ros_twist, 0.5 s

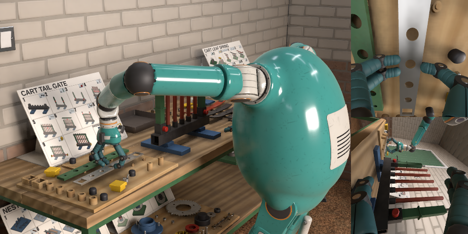R 287 -174 962, 23 95 21, -24 -16 96, 126, tips 0 -75 146, 12 74 147, -12 74 147. L 428 404 880, 1 0 -100, -100 -7 -1, 31, tips 0 26 130, 12 -22 131, -12 -22 131. Base. Camera -721 1568 1523, 58 -77 -28, -80 -60 -1

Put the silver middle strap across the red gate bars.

right_twist: {linear: {x: 0.000, y: 0.000, z: 0.000}, angular: {x: 0.00, y: 0.00, z: 0.00}}
right_gripper: {position: 0.126}
right_thumb: {thumb_x: 0.000, thumb_y: 0.000, thumb_z: 0.000}
right_index: {index_x: 0.000, index_y: 0.000, index_z: 0.000}
right_middle: {middle_x: 0.000, middle_y: 0.000, middle_z: 0.000}
left_twist: {linear: {x: 0.000, y: 0.001, z: 0.030}, angular: {x: 0.00, y: 0.00, z: 0.00}}
left_gripper: {position: 0.016}
left_thumb: {thumb_x: 0.000, thumb_y: 0.000, thumb_z: 0.000}
left_index: {index_x: 0.000, index_y: 0.000, index_z: 0.000}
left_middle: {middle_x: 0.000, middle_y: 0.000, middle_z: 0.000}
cmd_vel: {linear: {x: 0.000, y: 0.000}, angular: {z: 0.000}}
